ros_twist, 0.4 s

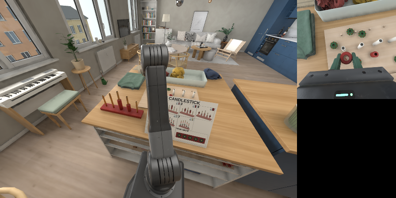R 743 163 178, 53 -5 -85, -9 -100 0, 33. Base. Head 15 40. Camera -85 22 666, 74 19 -65, 25 -97 0

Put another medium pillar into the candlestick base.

twist: {linear: {x: -0.153, y: 0.173, z: 0.045}, angular: {x: 0.00, y: -0.01, z: 0.13}}
gripper: {position: 0.024}
cmd_vel: {linear: {x: 0.000, y: 0.000}, angular: {z: 0.000}}
head: {pan: 0.00, tilt: 0.00}
